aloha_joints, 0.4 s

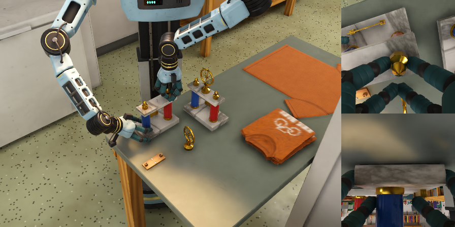R joints 52 39 -100 68 -46 61 -32, 351 -125 31, -41 67 -62, -85 -53 0, 90, tips 19 -51 131, 19 55 130, -19 25 131, -19 -34 132. L joints 98 7 -123 112 -95 57 -151, 313 -11 155, 0 0 -100, -25 97 0, 14, tips 19 16 130, 19 -15 130, -19 -5 130, -19 5 131. Torso joints 852. Base. Camera 1320 -154 985, -73 11 -67, 15 99 0
[1.706, 0.119, -2.144, 1.953, -1.657, 1.003, -2.638, 0.13, 0.019, 0.016, 0.130, 0.019, -0.015, 0.130, -0.019, -0.005, 0.130, -0.019, 0.005, 0.131, 0.912, 0.688, -1.745, 1.185, -0.807, 1.073, -0.558, 0.81, 0.019, -0.051, 0.131, 0.019, 0.055, 0.130, -0.019, 0.025, 0.131, -0.019, -0.034, 0.132, 0.852, 0.000, 0.000, 0.000]

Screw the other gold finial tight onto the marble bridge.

[1.708, 0.107, -2.140, 1.942, -1.644, 1.005, -2.864, 0.00, 0.019, 0.010, 0.128, 0.019, -0.005, 0.126, -0.019, 0.005, 0.125, -0.019, -0.005, 0.126, 0.911, 0.688, -1.745, 1.186, -0.807, 1.073, -0.559, 0.68, 0.019, -0.047, 0.132, 0.019, 0.044, 0.132, -0.019, 0.045, 0.132, -0.019, -0.044, 0.132, 0.852, 0.000, 0.000, 0.000]
